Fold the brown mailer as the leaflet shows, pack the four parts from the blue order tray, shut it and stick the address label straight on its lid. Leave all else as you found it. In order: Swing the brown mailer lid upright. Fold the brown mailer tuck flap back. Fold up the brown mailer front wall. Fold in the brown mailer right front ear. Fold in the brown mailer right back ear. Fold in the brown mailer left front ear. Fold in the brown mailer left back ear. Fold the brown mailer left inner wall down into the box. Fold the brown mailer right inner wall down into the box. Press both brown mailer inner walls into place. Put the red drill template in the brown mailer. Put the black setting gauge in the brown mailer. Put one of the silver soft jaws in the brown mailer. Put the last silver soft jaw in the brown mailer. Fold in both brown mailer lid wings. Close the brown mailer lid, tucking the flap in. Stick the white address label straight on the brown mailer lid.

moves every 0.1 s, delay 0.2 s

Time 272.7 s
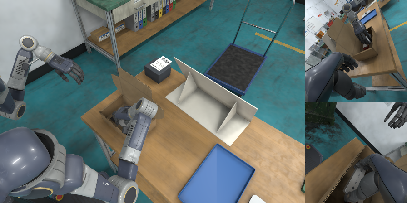C552 R471697371498600501415498552083t515499625i521586629m503607625r487598622l472598606e477668290 L408668419519598501407518531060t515491625i521416625m504416626r488415622l473413609e346671381

hold
hold
hold
R500503499t499534498i495500499m505472500
R500507499
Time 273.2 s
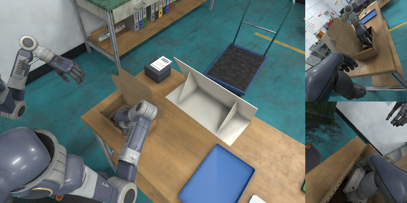C552 R471699371498600501415498552083t515499625i521586629m503607625r487598622l472598606e476668289 L408668419519598501407518531060t515491625i521416625m504416626r488415622l473413609e346671381

R499508499
R499507499
R500506498
R500505499
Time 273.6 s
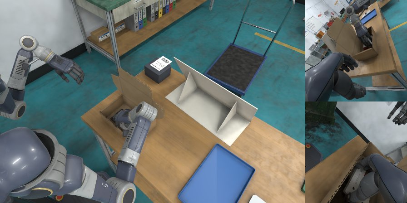C552 R471702371498600501415498552083t514498625i521585629m505607625r487598622l472598606e475668289 L408668419519598501407518531060t515491625i521416625m504416626r488415622l473413609e346671381

R500504499t502535499i495502499r502490501
R500504499
hold
Rm503473500r501491502
